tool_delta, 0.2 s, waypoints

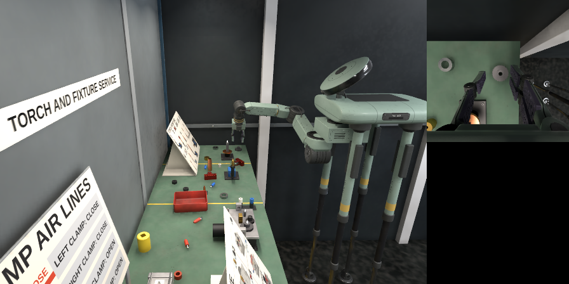R 156 647 1774, 0 95 32, 100 0 0, 49. Base. Camera 730, 0 35 94, 100 1 0

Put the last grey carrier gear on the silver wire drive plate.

R497500507500500500500 B500500500
